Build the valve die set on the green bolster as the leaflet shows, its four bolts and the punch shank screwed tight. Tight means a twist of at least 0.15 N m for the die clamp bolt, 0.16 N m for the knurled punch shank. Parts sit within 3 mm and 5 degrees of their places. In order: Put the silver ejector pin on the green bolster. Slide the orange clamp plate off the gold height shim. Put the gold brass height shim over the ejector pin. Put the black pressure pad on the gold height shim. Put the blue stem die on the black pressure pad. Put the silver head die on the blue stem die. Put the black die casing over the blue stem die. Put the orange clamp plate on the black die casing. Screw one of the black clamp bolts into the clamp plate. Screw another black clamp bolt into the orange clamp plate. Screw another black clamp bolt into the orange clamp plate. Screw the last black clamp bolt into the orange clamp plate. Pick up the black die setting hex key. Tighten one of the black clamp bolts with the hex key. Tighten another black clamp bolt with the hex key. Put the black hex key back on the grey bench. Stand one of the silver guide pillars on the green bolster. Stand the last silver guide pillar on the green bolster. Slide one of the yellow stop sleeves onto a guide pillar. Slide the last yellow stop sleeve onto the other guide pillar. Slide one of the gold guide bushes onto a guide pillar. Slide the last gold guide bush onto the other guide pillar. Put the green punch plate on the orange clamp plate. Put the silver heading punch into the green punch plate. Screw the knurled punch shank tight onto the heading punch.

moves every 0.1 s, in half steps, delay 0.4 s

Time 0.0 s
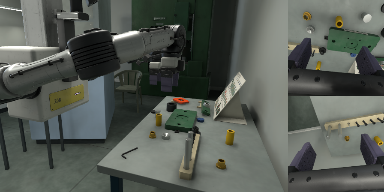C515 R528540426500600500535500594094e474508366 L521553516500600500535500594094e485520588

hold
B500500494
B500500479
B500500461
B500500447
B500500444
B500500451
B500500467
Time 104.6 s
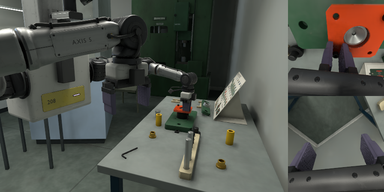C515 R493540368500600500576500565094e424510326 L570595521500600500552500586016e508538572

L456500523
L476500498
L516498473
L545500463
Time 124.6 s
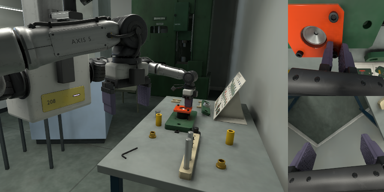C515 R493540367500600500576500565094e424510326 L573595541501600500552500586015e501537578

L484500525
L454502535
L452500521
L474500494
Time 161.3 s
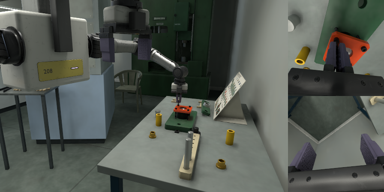C515 R493510367500600500576500565094e424480326 L559588544500600501598500478006e495507582

L498500502500534500500
L498500502500534500500
L498500502500534500500
L498500502500534500500
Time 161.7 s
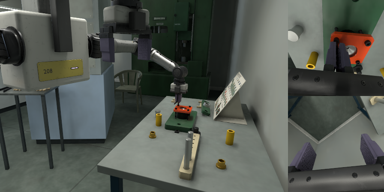C515 R493510367500600500576500565094e424480326 L558588544500600500589500454006e495507582

L500500502500536500500
L500500502502534500500
L500500502502534500500
L500500502500534500500
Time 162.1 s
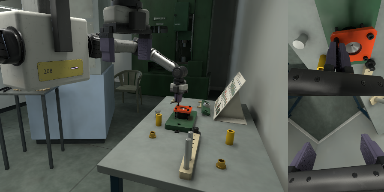C515 R493510367500600500576500565094e424480326 L558588544500600500572500431006e495507583

L500500502500534500500
L500500502500534500500
L500500502500534500500
L500500504500534500500
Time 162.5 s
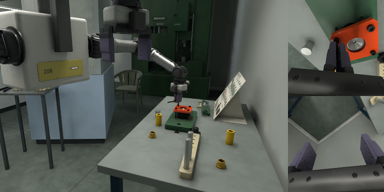C515 R493510367500600500576500565094e424480326 L558588544500600500552500415006e495507583

L500500504500534500500
L500500504500534500500
L500500502500534500500
L500500502500534500500
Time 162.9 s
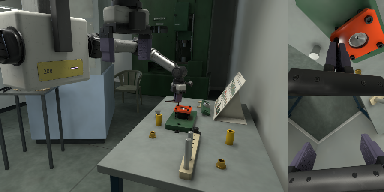C515 R493510367500600500576500565094e424480326 L558588545500600500532500405006e495506583

L500500502500534500500
L500500502500534500500
L500500504500534500500
L500500502500524500500
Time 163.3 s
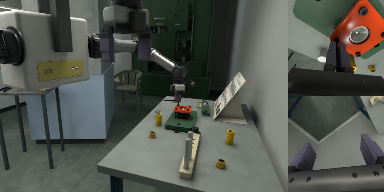C515 R493510367500600500576500565094e424480326 L558588545500600500504500400006e494506583

hold
hold
L500500500502484500500
L500500500502470500500
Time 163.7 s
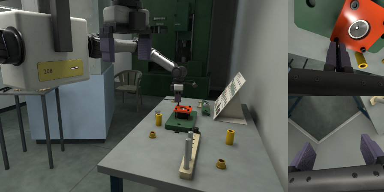C515 R493510367500600500576500565094e424480326 L558588545500600499480499402006e494506583

L500498500500476500500
L500498500500488500500
L500492500
L502488498500496500500
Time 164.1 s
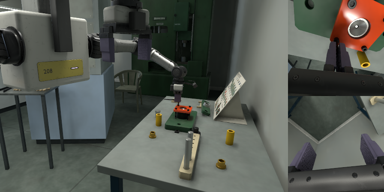C515 R493510367500600500576500565094e424480326 L558588545500600500485500401006e494506583

L509484487500478500500
L514486471500456500500
L519490461500442500500
L519494463500438500500
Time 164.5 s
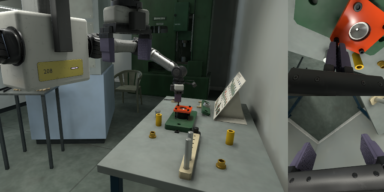C515 R493510367500600500576500565094e424480326 L558587545500600500494500400006e494506583

L516496467500436500500
L514498469500434500500
L514500471500434500500
L514500471500434500500
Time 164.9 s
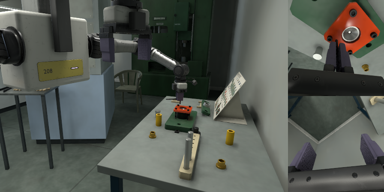C515 R493510367500600500576500565094e424480326 L561585539500600500527500404006e498508581

Re500502500 L514500469500434500500e523502480
L514502469500436500500
L518500467500434500500
L516504467502436500500
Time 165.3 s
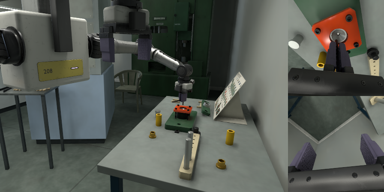C515 R493510367500600500576500565094e424480326 L563584534500600500564500423006e501509578

L517508463500440500500
L516510465500450500500
L511508479500470500500
hold
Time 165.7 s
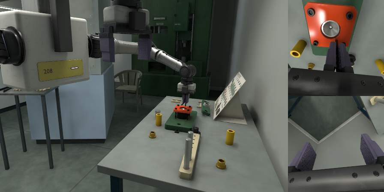C515 R493510367500600500576500565094e424480326 L567584527500600500592500462006e506510574

hold
hold
hold
hold
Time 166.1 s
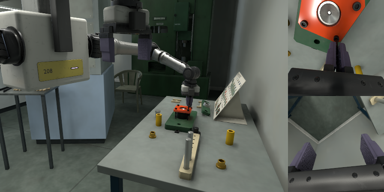C515 R493510367500600500576500565094e424480326 L570586520500600500600500496006e511512569

L498500502
L498502502
L500504502
L500506500
L500506500
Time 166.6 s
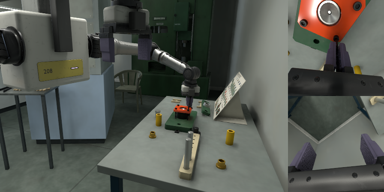C515 R493510367500600500576500565094e424480326 L570586520500600500600500496006e510512569

L500506500
L500506500
L500504500
hold
